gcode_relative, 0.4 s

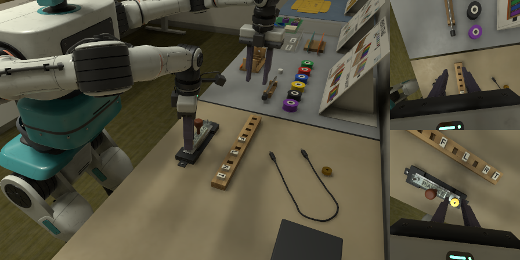R 382 57 57, 0 1 -100, 29 -96 -1, 39. L 515 330 156, 0 0 -100, 100 -7 0, 44. Base. Camera 661 -628 613, -29 77 -57, 94 35 0

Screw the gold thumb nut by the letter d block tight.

T1 G91 G1 X0.5 Y0.3 Z0.4 A-0.1 B0.0 C26.4 S39.2
